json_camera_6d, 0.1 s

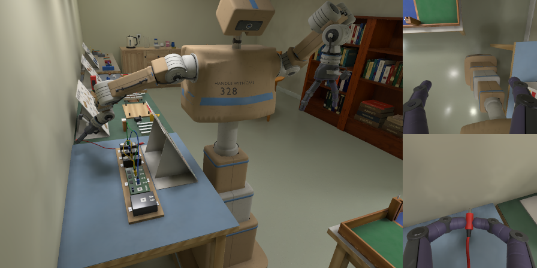R -652 37 1378, -75 61 26, -3 -43 90, 8, tips 0 -13 129, 0 11 130. L 421 -103 932, -4 90 43, -93 12 -34, 126, tips 0 75 146, 0 -74 147. Base. Camera 705, 4 -90 -43
{"right": {"position": [-0.652, 0.037, 1.378], "rotation": [-0.664, -0.667, -0.338, -0.032, -0.425, 0.905], "gripper": 0.008, "thumb": [0.000, -0.013, 0.129], "index": [0.000, 0.011, 0.130]}, "left": {"position": [0.421, -0.103, 0.932], "rotation": [0.360, 0.413, -0.837, -0.932, 0.121, -0.341], "gripper": 0.126, "thumb": [0.000, 0.075, 0.146], "index": [0.000, -0.074, 0.147]}, "base": [0.000, 0.000, 0.000]}

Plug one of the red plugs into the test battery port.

{"right": {"position": [-0.641, 0.004, 1.359], "rotation": [-0.692, -0.670, -0.269, 0.055, -0.420, 0.906], "gripper": 0.000, "thumb": [0.000, -0.011, 0.128], "index": [0.000, 0.006, 0.127]}, "left": {"position": [0.421, -0.102, 0.932], "rotation": [0.360, 0.412, -0.837, -0.932, 0.120, -0.342], "gripper": 0.126, "thumb": [0.000, 0.075, 0.146], "index": [0.000, -0.074, 0.147]}, "base": [0.000, 0.000, 0.000]}
